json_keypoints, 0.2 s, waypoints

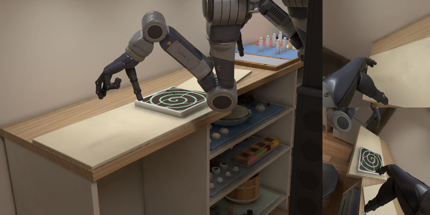R 345 -204 162, 1 2 -100, 42 91 2, 96, tips 15 -12 123, 24 106 124, 6 106 126, -10 40 66, -21 39 60. L 359 336 143, 1 1 -100, -91 -42 -2, 96, tips 15 12 123, 24 -106 124, 7 -106 125, -10 -40 66, -22 -39 60. Base. Camera -543 1140 532, 64 -69 -34, -74 -67 -4
{"right": {"points": [343.3, -206.4, 282.3, 320.3, -256.5, 161.0, 369.2, -151.4, 163.7], "thumb": [15.3, -12.3, 122.9], "index": [24.0, 105.6, 124.4], "middle": [6.1, 105.8, 125.7], "ring": [-10.3, 40.5, 66.5], "little": [-21.2, 38.6, 59.9]}, "left": {"points": [357.7, 334.2, 263.4, 306.5, 311.0, 142.5, 411.7, 360.0, 144.3], "thumb": [14.9, 12.1, 123.0], "index": [24.2, -105.7, 124.1], "middle": [6.8, -106.4, 125.4], "ring": [-10.1, -39.9, 65.8], "little": [-21.6, -39.2, 59.7]}, "base": [0.0, 0.0, 0.000]}

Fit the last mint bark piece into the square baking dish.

{"done": true}
